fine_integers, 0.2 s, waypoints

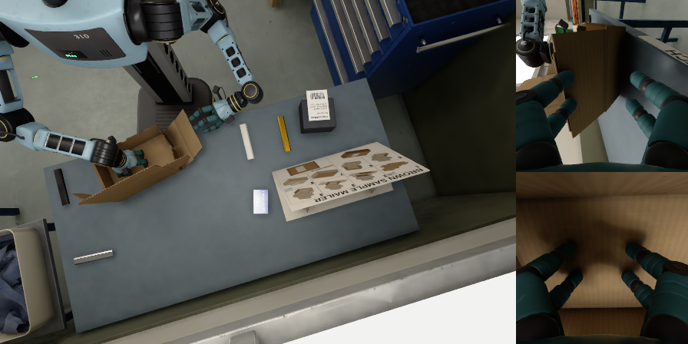R 396 19 18, 0 0 -100, -44 90 0, 54, tips 19 -36 131, 19 33 131, -19 32 131, -19 -32 131. L 265 273 88, 41 -87 -26, -10 23 -97, 60, tips 18 38 131, 19 -38 131, -19 -39 131, -19 38 131. Base. Camera 570 475 1110, -13 0 -99, 2 100 0
39615,1896,1754,-7041,30590,0,5356,1871,-3645,13124,1857,3331,13119,-1857,3203,13119,-1857,-3173,13126,26506,27341,8778,-4975,22408,-17211,5954,1840,3792,13111,1857,-3782,13070,-1857,-3893,13147,-1857,3761,13115,0,0,0

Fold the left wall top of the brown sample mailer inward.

39573,1730,1148,-7043,30601,61,5371,1870,-3619,13158,1857,3040,13138,-1857,3352,13115,-1857,-3279,13125,26656,27238,8710,-4980,22425,-17207,5968,1840,3771,13098,1857,-3821,13072,-1857,-3966,13155,-1857,3708,13078,-3,-7,-6
